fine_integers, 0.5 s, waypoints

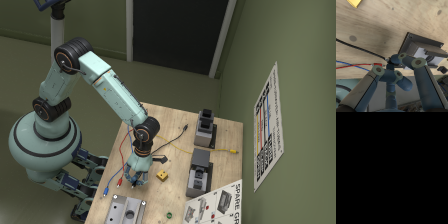R 375 -273 68, -8 -29 -95, -27 -91 31, 17, tips 0 28 101, 10 0 143, -11 2 144. Camera 453 -812 1137, 1 65 -76, 99 10 10
37509,-27295,6788,28033,-4074,-602,1705,0,2805,10055,1010,-3,14297,-1125,202,14424

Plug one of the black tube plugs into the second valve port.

37177,-27614,3129,28497,-4019,-451,1362,0,2797,10062,-868,-181,13236,698,-138,13368
